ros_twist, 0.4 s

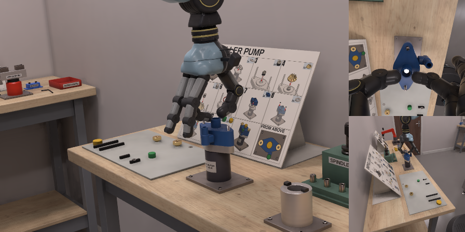R 682 -452 1003, 3 -4 -100, -96 -27 -2, 18, tips 0 -23 158, 30 95 175, 0 19 160, -30 104 173. Base. Camera 226 -1652 1334, 28 93 -24, 95 -31 -8

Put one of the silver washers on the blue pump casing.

twist: {linear: {x: 0.001, y: 0.001, z: 0.017}, angular: {x: 0.03, y: 0.00, z: 0.00}}
gripper: {position: 0.025}
thumb: {thumb_x: 0.000, thumb_y: -0.003, thumb_z: 0.000}
index: {index_x: 0.000, index_y: 0.046, index_z: -0.029}
middle: {middle_x: 0.000, middle_y: 0.004, middle_z: 0.000}
ring: {ring_x: 0.000, ring_y: 0.033, ring_z: -0.026}
cmd_vel: {linear: {x: 0.000, y: 0.000}, angular: {z: 0.000}}
